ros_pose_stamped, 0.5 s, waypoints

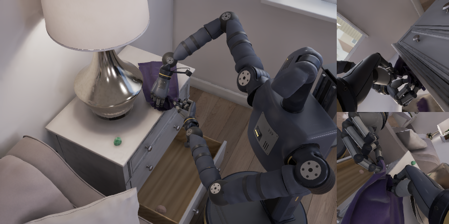R 396 -450 756, 17 -6 -98, 50 86 3, 0, tips 15 39 125, 24 48 125, 6 48 126, -10 43 56, -22 42 51. L 326 -412 785, 50 -86 5, 85 50 18, 0, tips 13 -40 125, 24 -48 125, 6 -50 127, -10 -43 56, -22 -42 51. Camera 692 661 2007, -19 -63 -75, -96 28 1
right_pose: {position: {x: 0.3957, y: -0.4504, z: 0.7558}, orientation: {x: 0.261, y: 0.961, z: -0.009, w: 0.089}}
right_gripper: {position: 0.0000}
right_thumb: {thumb_x: 0.0148, thumb_y: 0.0388, thumb_z: 0.1248}
right_index: {index_x: 0.0237, index_y: 0.0483, index_z: 0.1251}
right_middle: {middle_x: 0.0060, middle_y: 0.0484, middle_z: 0.1264}
right_ring: {ring_x: -0.0100, ring_y: 0.0428, ring_z: 0.0558}
right_little: {little_x: -0.0219, little_y: 0.0419, little_z: 0.0511}
left_pose: {position: {x: 0.3262, y: -0.4124, z: 0.7847}, orientation: {x: 0.396, y: 0.562, z: -0.306, w: 0.659}}
left_gripper: {position: 0.0000}
left_thumb: {thumb_x: 0.0127, thumb_y: -0.0395, thumb_z: 0.1245}
left_index: {index_x: 0.0235, index_y: -0.0476, index_z: 0.1248}
left_middle: {middle_x: 0.0063, middle_y: -0.0497, middle_z: 0.1268}
left_ring: {ring_x: -0.0101, ring_y: -0.0432, ring_z: 0.0557}
left_little: {little_x: -0.0218, little_y: -0.0416, little_z: 0.0509}

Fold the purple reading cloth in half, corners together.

right_pose: {position: {x: 0.4184, y: -0.4493, z: 0.7536}, orientation: {x: 0.260, y: 0.961, z: -0.010, w: 0.089}}
right_thumb: {thumb_x: 0.0199, thumb_y: 0.0738, thumb_z: 0.1062}
right_index: {index_x: 0.0178, index_y: 0.0308, index_z: 0.1163}
right_middle: {middle_x: 0.0040, middle_y: 0.0302, middle_z: 0.1147}
right_ring: {ring_x: -0.0105, ring_y: 0.0423, ring_z: 0.0563}
right_little: {little_x: -0.0215, little_y: 0.0419, little_z: 0.0511}
left_pose: {position: {x: 0.3267, y: -0.4128, z: 0.7843}, orientation: {x: 0.396, y: 0.563, z: -0.306, w: 0.658}}
left_thumb: {thumb_x: 0.0196, thumb_y: -0.0742, thumb_z: 0.1065}
left_index: {index_x: 0.0180, index_y: -0.0310, index_z: 0.1170}
left_middle: {middle_x: 0.0035, middle_y: -0.0302, middle_z: 0.1147}
left_ring: {ring_x: -0.0102, ring_y: -0.0435, ring_z: 0.0555}
left_little: {little_x: -0.0214, little_y: -0.0416, little_z: 0.0509}
